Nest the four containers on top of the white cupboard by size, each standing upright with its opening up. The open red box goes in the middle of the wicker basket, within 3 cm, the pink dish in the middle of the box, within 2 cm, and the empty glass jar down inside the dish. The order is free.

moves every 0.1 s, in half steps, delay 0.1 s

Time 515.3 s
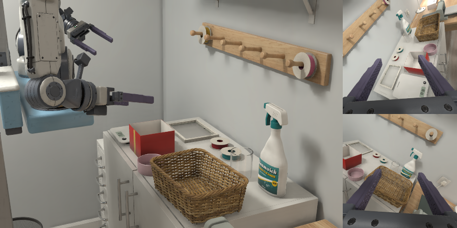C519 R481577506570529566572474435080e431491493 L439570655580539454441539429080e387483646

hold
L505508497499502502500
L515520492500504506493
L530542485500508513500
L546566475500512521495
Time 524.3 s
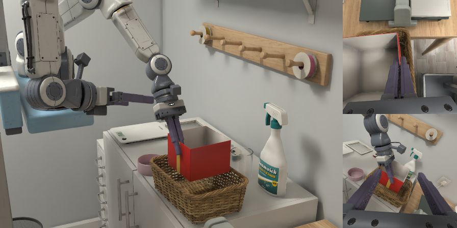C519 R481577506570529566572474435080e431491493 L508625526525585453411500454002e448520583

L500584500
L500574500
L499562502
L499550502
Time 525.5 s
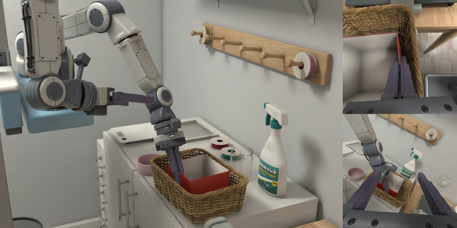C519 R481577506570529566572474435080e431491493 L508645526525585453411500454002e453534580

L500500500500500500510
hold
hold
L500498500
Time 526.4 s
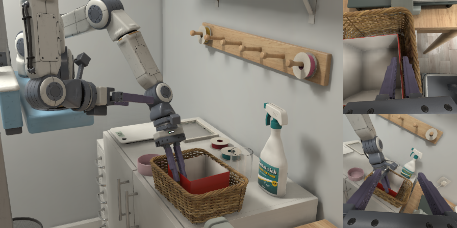C519 R481577506570529566572474435080e431491493 L507639527525585453411500454013e451527582

L457432574511514504504
L443462599517522506500
L434486613522528505504
L430502620523532505500
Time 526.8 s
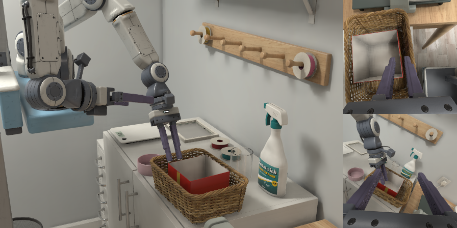C519 R481577506570529566572474435080e431491493 L501629539520588456408502461023e447515589

L429508622525534506503
L428512624525534506500
L428514626525534506504
L430516627527534507500
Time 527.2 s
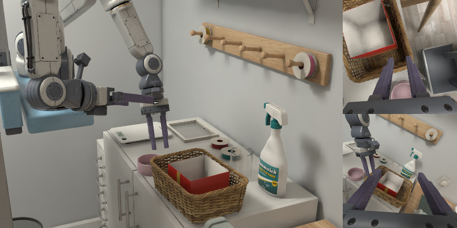C519 R481577506570529566572474435080e431491493 L490630558511593466402503478030e445508597

L430520627527536507504
L434524621527534507500
L438528613525532506500
L450526589520526504500
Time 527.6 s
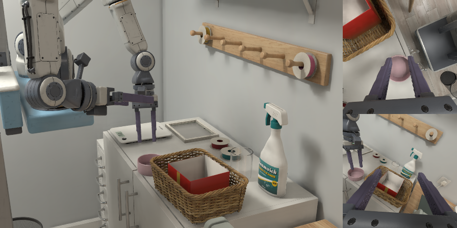C519 R481577506570529566572474435080e431491493 L479633578502598478400502497034e445506603

L464522566514518502500
L477514539
L488508519506506502505
hold
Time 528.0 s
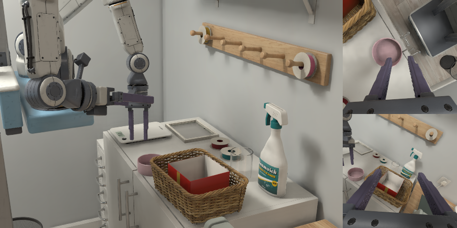C519 R481577506570529566572474435080e431491493 L473636588499599485400500507034e445506605

hold
L500500500500500500497
hold
hold
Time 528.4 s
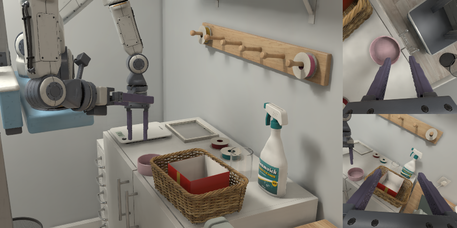C519 R481577506570529566572474435080e431491493 L473637589499599486400500508036e446506605

hold
hold
L500512500
L499528497
L499552496
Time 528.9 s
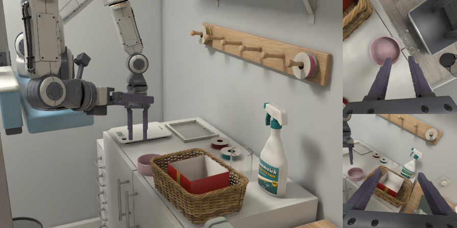C519 R481577506570529566572474435080e431491493 L473637589499599486400500508036e447507605

L499572491
L499580489
L499578491
L498568493
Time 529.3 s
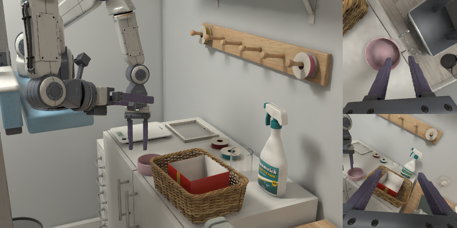C519 R481577506570529566572474435080e431491493 L473648587499599486400500508036e453516602

L500558494
L500546494
L501538496
L501524498
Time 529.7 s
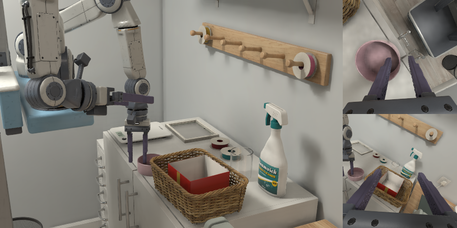C519 R481577506570529566572474435080e431491493 L472658586499599486400500508036e457524600

hold
L501504498
L501502498500500500464
hold
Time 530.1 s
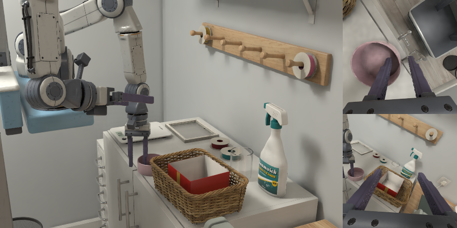C519 R481577506570529566572474435080e431491493 L472660586499599486400500508036e458525600

hold
hold
L500496500
L500486500
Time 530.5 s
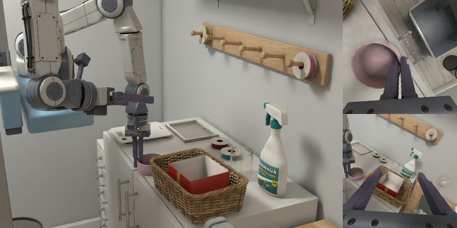C519 R481577506570529566572474435080e431491493 L472660586499599486400500508004e458525599

L500470500
L501446498
L501424496
L507404490
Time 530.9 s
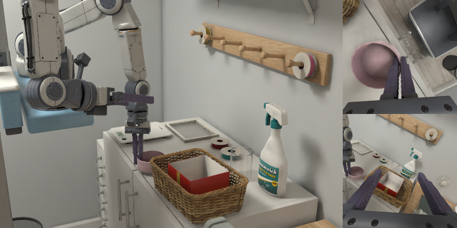C519 R481577506570529566572474435080e431491493 L473655586499599486400500508004e455519600

L514392482
L521394473
L526404466
L525426468
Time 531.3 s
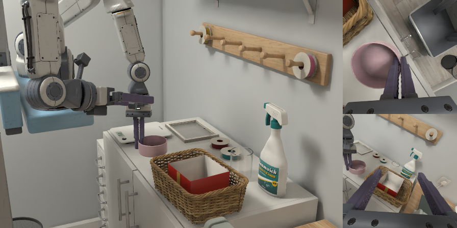C519 R481577506570529566572474435080e431491493 L475638582499599486400500509004e446507601

L521446473
L514468483
hold
hold
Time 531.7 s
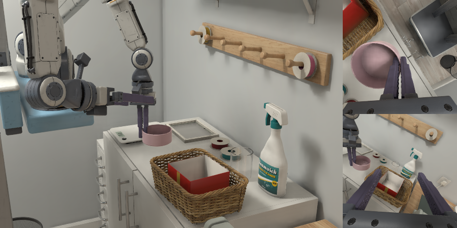C519 R481577506570529566572474435080e431491493 L478630578499599486400500508004e442504600

L501498498
hold
hold
L510498489
L521494473500502500500
